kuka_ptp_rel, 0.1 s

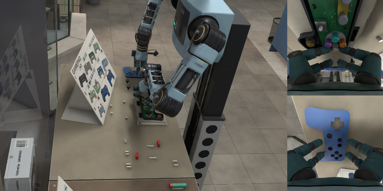R joints 34 85 -99 127 34 -47 -25, 198 -326 29, 1 0 -100, -1 100 0, 54, tips 19 -35 118, 19 35 118, -19 35 118, -19 -35 118. L joints 28 19 -94 105 26 -63 -88, 199 -86 27, 0 -37 -93, 100 -1 1, 15, tips 19 15 108, 19 -15 108, -19 -12 107, -19 13 107. Torso joints 892. Base. Camera 520 1326 1069, -18 -79 -58, -98 13 12

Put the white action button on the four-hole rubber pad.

R: GRIP(54.0)
L: PTP_REL {A1 0.14, A2 0.10, A3 0.09, A4 0.59, A5 0.09, A6 -0.48, A7 0.14}
L: GRIP(17.1)
L: SET_thumb({thumb_x 0.0, thumb_y 1.0, thumb_z 0.4})
